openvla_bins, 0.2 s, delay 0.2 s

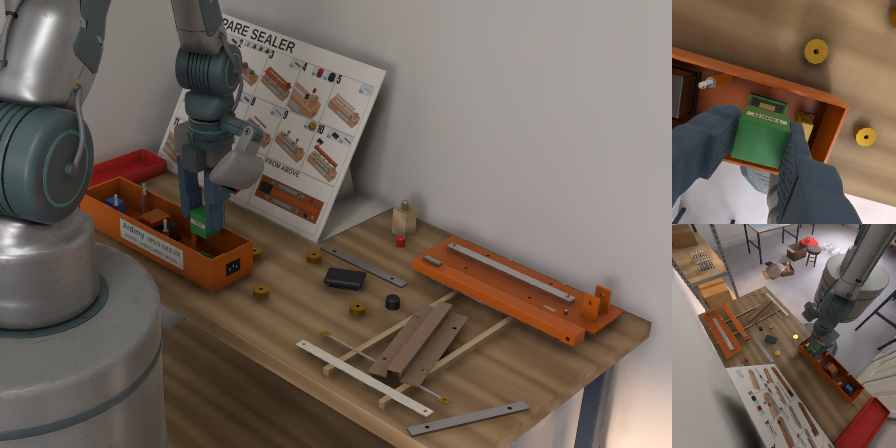R -187 -5 1706, -3 88 47, 74 34 -58, 34. Base. Camera 895, 4 -88 -47

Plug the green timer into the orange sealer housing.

127 137 132 128 128 128 2 128 128 128
